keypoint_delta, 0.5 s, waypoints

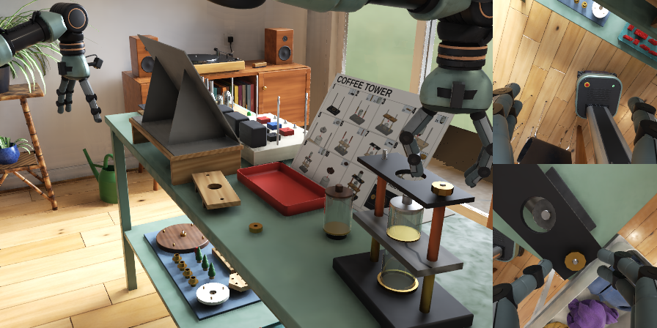R 281 263 665, 0 100 0, 94 0 -34, 55, tips 0 -37 146, 12 35 146, -12 35 146. L -429 332 1255, 0 100 0, 77 0 -63, 126, tips 0 75 145, 12 -74 147, -12 -74 147. Base. Camera 525, 0 36 93, 100 0 0

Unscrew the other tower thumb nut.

R502503497555501542445500455t500500500i500500500m500500501 L500500500500500500500500500
